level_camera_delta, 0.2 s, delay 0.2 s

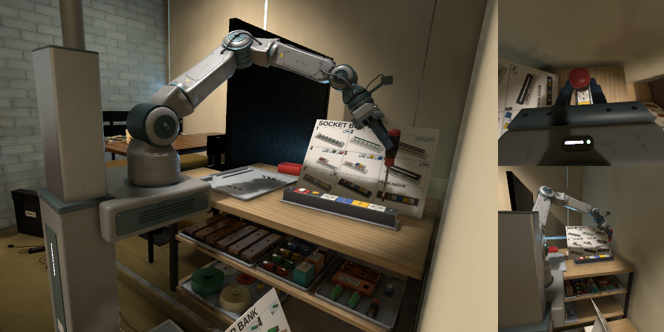R 386 93 765, 54 76 -37, -57 0 -82, 33. Base. Camera 323, 1 22 97, 100 -5 0

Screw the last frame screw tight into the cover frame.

R523513485500496500467
